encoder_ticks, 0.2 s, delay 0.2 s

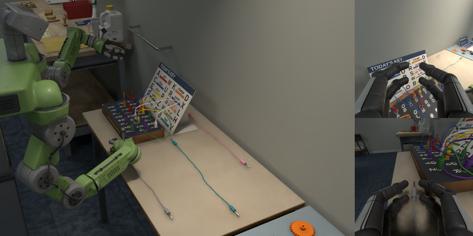R joints -22 -28 51 78 84 -80 45, 417 154 35, 13 92 -37, 99 -14 0, 20, tips 18 -18 146, 18 17 146, -18 19 147, -18 -19 146. L joints 54 19 94 3 115 -121 67, 560 451 359, 77 -56 -31, -59 -81 1, 21, tips 18 18 147, 18 -18 147, -18 -19 146, -18 19 147. Torso joints 611. Base. Camera -60 -1360 1051, 40 78 -49, 89 -45 1
1802,1724,2632,2932,2999,1142,2561,20,18,-18,146,18,17,146,-18,19,147,-18,-19,146,2663,2264,3118,2085,3359,670,2809,21,18,18,147,18,-18,147,-18,-19,146,-18,19,147,611,0,0,2048

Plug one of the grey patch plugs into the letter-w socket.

1797,1729,2619,2924,2994,1161,2543,23,18,-18,146,18,21,147,-18,19,147,-18,-19,146,2662,2266,3115,2085,3359,670,2808,21,18,18,147,18,-18,147,-18,-19,146,-18,19,147,611,0,0,2048
